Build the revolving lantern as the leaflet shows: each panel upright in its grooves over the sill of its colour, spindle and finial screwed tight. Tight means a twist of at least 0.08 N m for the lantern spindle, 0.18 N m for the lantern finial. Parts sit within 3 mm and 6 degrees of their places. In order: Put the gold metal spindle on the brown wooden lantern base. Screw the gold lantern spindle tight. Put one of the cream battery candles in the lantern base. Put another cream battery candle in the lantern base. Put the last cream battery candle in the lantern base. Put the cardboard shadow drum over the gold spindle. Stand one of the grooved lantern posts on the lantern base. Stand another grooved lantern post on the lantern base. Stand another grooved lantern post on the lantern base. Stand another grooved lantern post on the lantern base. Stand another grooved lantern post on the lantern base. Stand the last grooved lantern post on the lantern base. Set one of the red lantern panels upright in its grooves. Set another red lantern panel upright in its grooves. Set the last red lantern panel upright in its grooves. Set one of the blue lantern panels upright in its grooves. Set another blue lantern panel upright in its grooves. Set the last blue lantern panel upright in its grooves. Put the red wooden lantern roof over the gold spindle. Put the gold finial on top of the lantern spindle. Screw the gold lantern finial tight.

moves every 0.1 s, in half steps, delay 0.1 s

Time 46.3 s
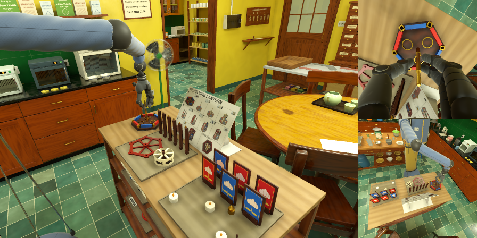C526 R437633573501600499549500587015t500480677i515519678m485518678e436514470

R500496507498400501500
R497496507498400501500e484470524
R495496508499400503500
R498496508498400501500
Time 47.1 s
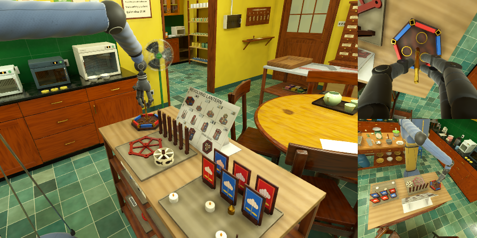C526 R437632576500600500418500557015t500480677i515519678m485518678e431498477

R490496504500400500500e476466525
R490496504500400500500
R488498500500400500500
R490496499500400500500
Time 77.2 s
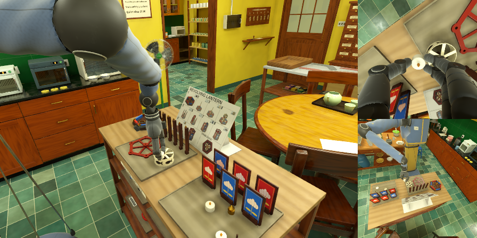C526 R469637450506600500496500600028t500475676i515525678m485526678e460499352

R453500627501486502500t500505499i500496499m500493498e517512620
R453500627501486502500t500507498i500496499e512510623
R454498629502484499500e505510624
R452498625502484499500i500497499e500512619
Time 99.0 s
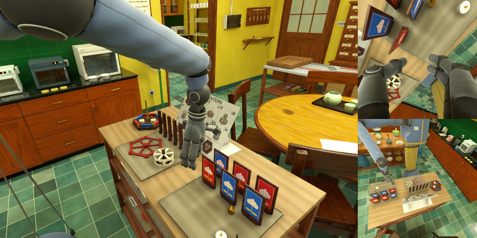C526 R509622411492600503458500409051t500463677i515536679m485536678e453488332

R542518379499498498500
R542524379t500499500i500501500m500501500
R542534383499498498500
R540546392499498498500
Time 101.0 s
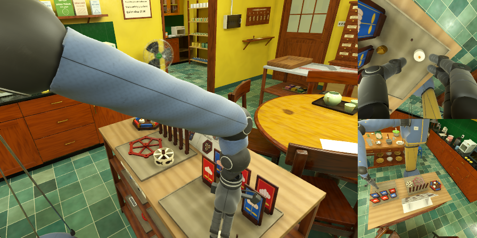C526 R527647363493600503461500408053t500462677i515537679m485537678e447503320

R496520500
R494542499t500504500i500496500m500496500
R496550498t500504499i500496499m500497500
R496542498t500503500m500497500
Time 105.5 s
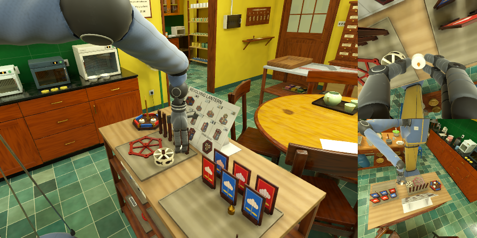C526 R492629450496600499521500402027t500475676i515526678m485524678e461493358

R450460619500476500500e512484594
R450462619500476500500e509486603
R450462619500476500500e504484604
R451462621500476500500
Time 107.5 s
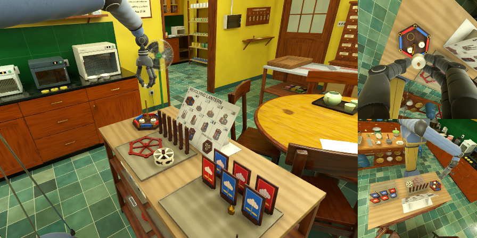C526 R440597577498600494589499454027t500475676i515526678m485524678e431478475

R477566550502490499500e440542566
R490594521
R496616505503498498500
R500630496e482610521
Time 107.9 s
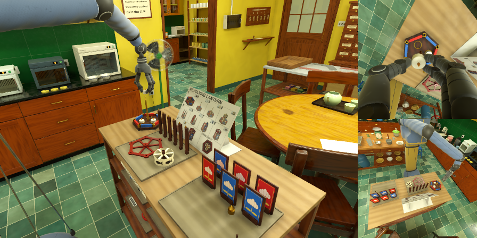C526 R436613587498600493592499460027t500475676i515526678m485524678e418486490

R500632496502500499500e477614519
R498628494
R497616495
R500580496
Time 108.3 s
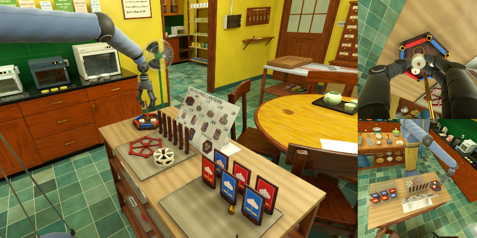C526 R436638587497600493592500460027t500475676i515526678m485524678e413507494

R497558495
R498526497
R500508496
Rt500502500i500498500m500499500
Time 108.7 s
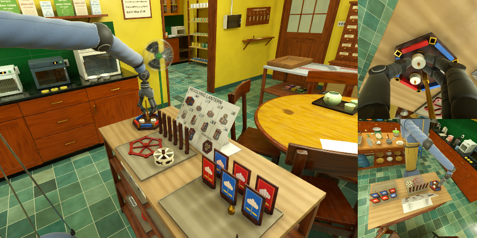C526 R436651587498600494592500460027t500475676i515526678m485524678e409517496

hold
hold
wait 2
R498498497t500502499
Ri500498499
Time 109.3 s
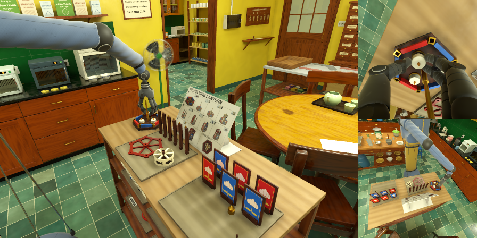C526 R436651587498600494592499460028t500475677i515526678m485525678e410517496

Rt500501499i500499499
Rm500499500
Rt500502499i500498499
R496500498499500498500t500503499
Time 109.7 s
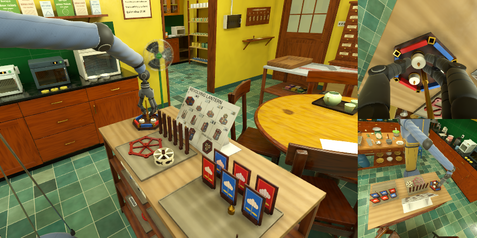C526 R437651587498600494592499460028t500474676i515526678m485525678e410517495

R493502497496500498500t500504499m500498499
R493504497i500497500m500497499
R494506499
R498510497
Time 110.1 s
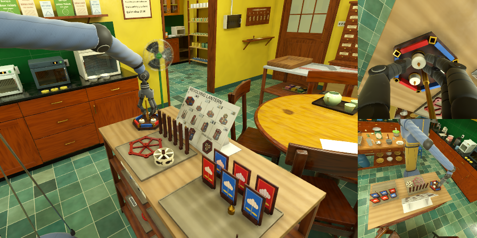C526 R436653587499600493592498460027t500475676i515526678m485524678e408518497

R496512498
R496510498i500497499
R496508498t500502499m500498499
R498506497
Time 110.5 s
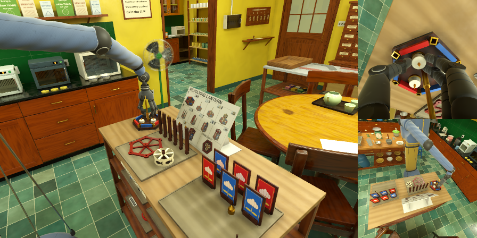C526 R436655587499600493592498460027t500476676i515526678m485524678e406520498

Rt500502500
hold
Rt500504499
Rm500498500
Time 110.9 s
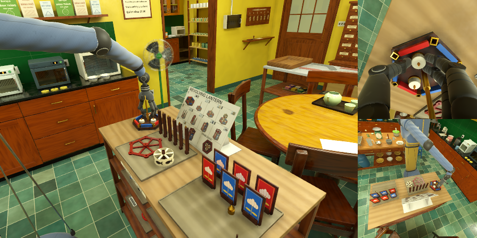C526 R436656587499600493592498460027t500475676i515526678m485524677e406521498

Rt500502500i500498500m500499500
Rt500499500i500499500m500499500
Rt500498500i500501500m500501500
Rt500497500i500503500m500503500
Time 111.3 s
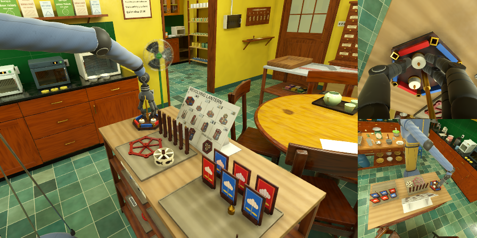C526 R436656587499600493592498460028t500475676i515526678m485524678e406521498

Rt500496500i500504500m500505500
Rt500494500i500505500m500505500
Ri500503500m500504500
hold
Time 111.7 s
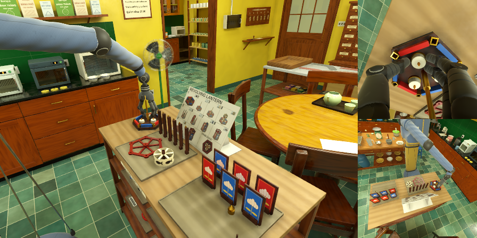C526 R436656587499600493592498460038t500469676i515531678m485529678e406521498

hold
Rm500501500
R496486498
R496464498
R499432498
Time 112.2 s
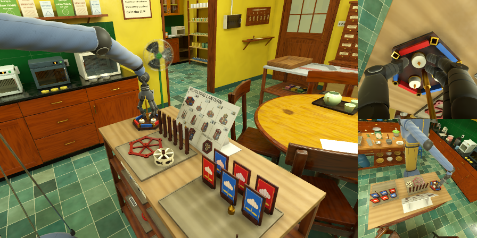C526 R436655587499600493592498460041t500467676i515531678m485531678e406520498

R496404498
R498382497
R496372498
R499368498
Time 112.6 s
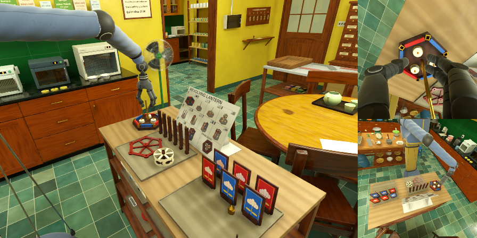C526 R436634587500600493592498460041t500467676i515531678m485531678e414505494

R497368499
R500376488
R503392472
R512418445e542448450
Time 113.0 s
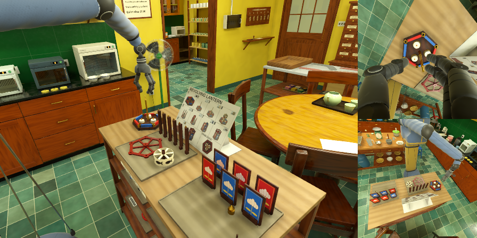C526 R436607585500600493592498460041t500467676i515531678m485531678e419485489

R521446418e562462425
R530476394501500502500t500501500i500499500m500499500
R533500380
R534520374t500502500i500498500
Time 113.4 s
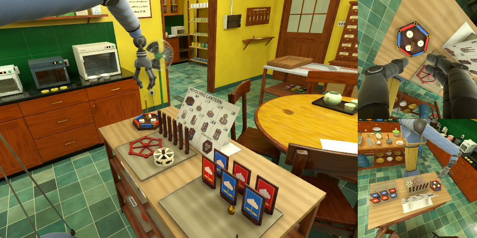C526 R442598567500600495592498460041t500468676i515531678m485531678e433474472

R532530378501500502500t500501500i500499500
R531538381t500502500i500498500m500499500
R529544382t500500501i500499500
R529548385500500500500t500500501
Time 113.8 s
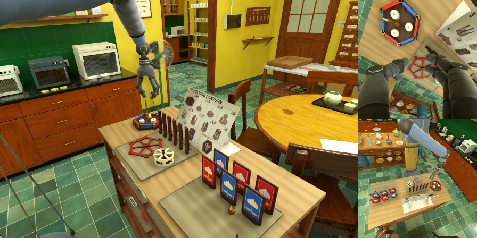C526 R449605541500600496592498460038t500469676i515529678m485530678e448473448

R530550384t500499500
R529552385501498502500t500501500m500499500
R529552385
R530550386502500499500t500501500i500499500
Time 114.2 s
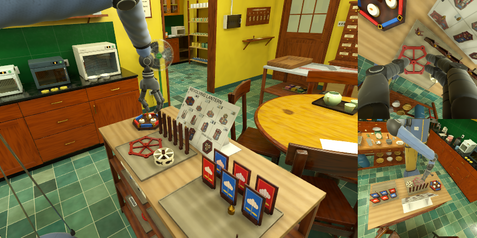C526 R456617516500600496592499461037t500469677i515529678m485529678e457478426

R530550386502500499500e523524402
R529552385t500501500m500499500e518524406
R528552387502500499500e514526403
R527550390i500499500e510528408
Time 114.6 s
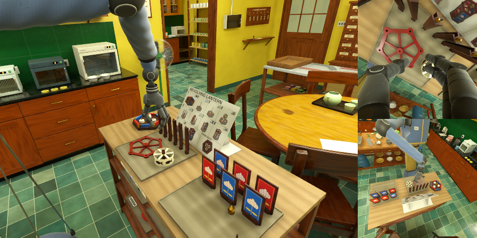C526 R463628492500600498592499461036t500470677i515528678m485529678e462482405

R526544396502500499500
R522536415
R514526439
R505514466500500500500
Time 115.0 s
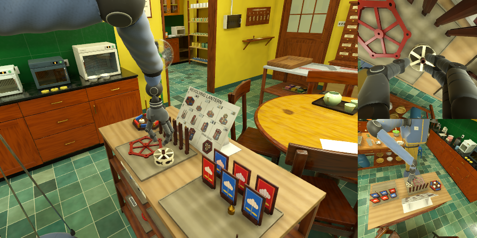C526 R469638472500600499592499461035t500471677i515528678m485528678e464487386

hold
R499498498
R498496501
hold
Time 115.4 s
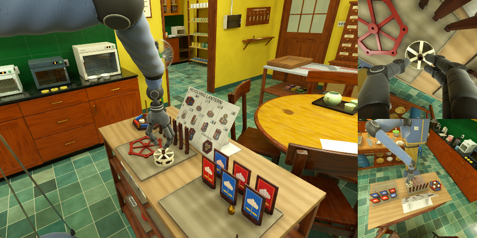C526 R470639469500600499592499461035t500471677i515528678m485528678e464488382

hold
hold
R497496502
R498496504
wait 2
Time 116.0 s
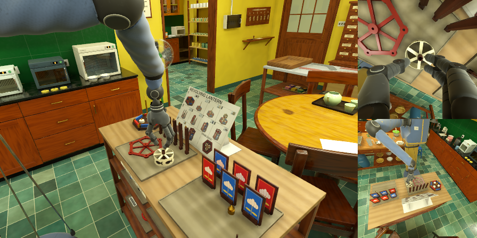C526 R470639469500600499592499461035t500471677i515528678m485528678e464488382

hold
R500516496t500501500m500499500
R500536493501498502500t500504500i500496500m500496500
R501544494t500501500i500499500m500500501
R501538497502500499500t500505498i500496499m500497499
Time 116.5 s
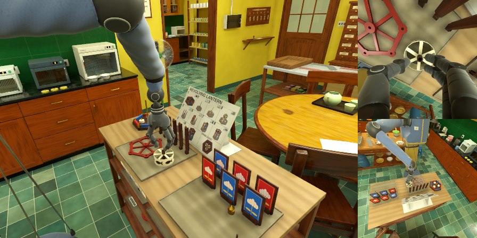C526 R470643469500600499592500462033t500472677i515527678m485527678e464491383

R497522499t500504500i500496500m500497500
R496506500t500512500i500488500m500488500
hold
Rt500504499i500497499m500497499
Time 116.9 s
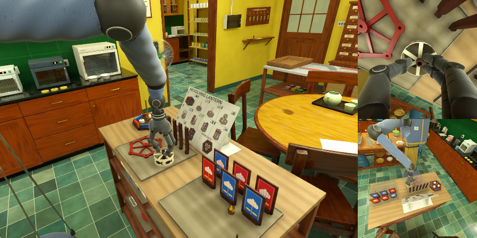C526 R471649468500600500592500461022t500478677i515521678m485523678e464495383

Rt500512496i500490497m500491497
Rt500513494i500489496m500490496
Rt500498501i500499501m500499501
Rt500499500i500502501m500499500
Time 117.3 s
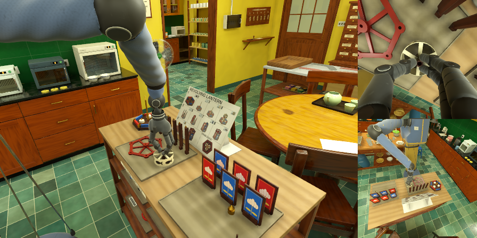C526 R471649468500600500592500461003t500488675i515512677m485515677e464495383

R497490499t500504498i500500499m500496498
R497482499t500508497i500496498m500494498
R497478502t500504499i500499499m500498499
R497478502t500504499i500498499m500497499
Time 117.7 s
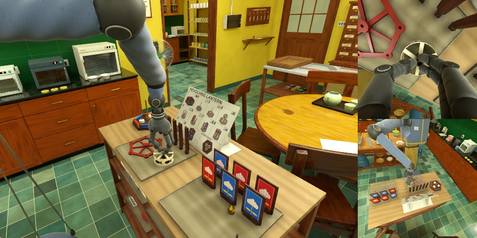C526 R471647468500600500592500462004t500487675i515512676m485515677e464494383

R498484501m500496499
Ri500498500
Rt500503499
hold
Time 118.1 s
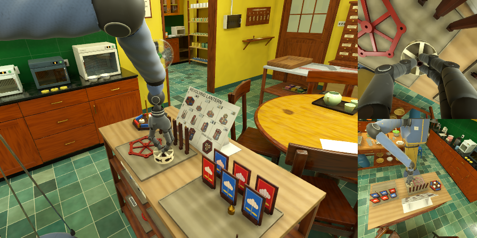C526 R471645468500600500592500462004t500487675i515512676m485515677e464492382

R497494499
R497474502e499486503
R495450508t500502499m500497499
R491420523
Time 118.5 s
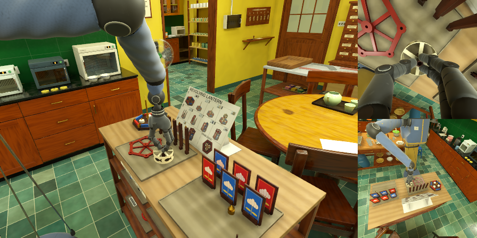C526 R471643468500600500592500462004t500487675i515512677m485515677e464491382

R484402538i500499500
R477396564t500503499
R470406583i500498499m500496499e494450565
R469414600496500500500t500504499e492454588
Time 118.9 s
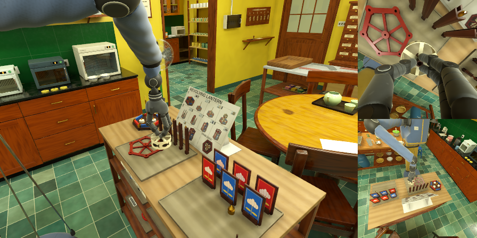C526 R468625476500600501592500462004t500487675i515512677m485515677e463481384

R465426605t500503499e491468594
R462438612e488478600
R461444615e483476603
R460450616i500499500
